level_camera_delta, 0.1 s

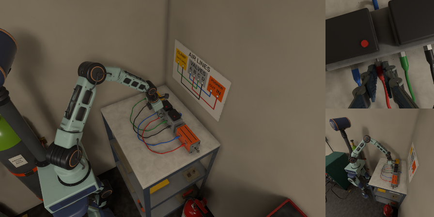R 7 1021 912, 23 96 14, 52 0 -86, 14. Base. Camera 1947, 2 72 69, 100 -2 0

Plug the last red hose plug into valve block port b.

R508500505501500498486 B500500500
